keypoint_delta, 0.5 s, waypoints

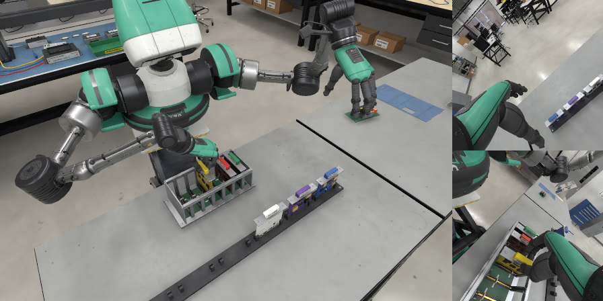R -84 621 604, -2 100 1, 83 1 56, 9, tips 15 33 124, 25 57 126, 6 58 125, -10 43 56, -22 41 51. L 292 408 620, 0 100 0, -43 0 90, 96, tips 15 12 123, 21 -106 124, 4 -106 125, -13 -107 122, -28 -104 102. Camera 773, -2 68 74, 100 2 0

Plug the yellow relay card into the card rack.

R501514500507501504491501494t501514495i498493497m500495498r500500500l501498502 L500500500
